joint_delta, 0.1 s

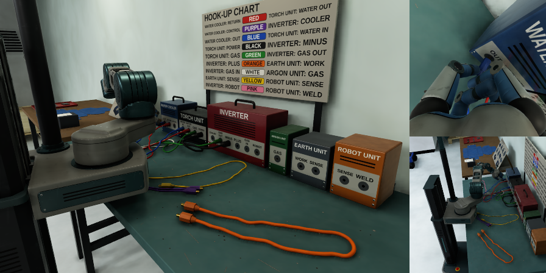R joints -39 -52 75 42 55 37 124, 418 642 58, 66 13 -74, 20 -98 1, 5, tips 0 -7 155, -13 0 129, 0 17 158, 23 0 97. Torso joints 594. Base. Camera -10 -726 391, 45 85 -28, 88 -47 -2

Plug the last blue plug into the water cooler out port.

R498511502495496497495495t500502500i499500499m500490495r501500502 B500500500
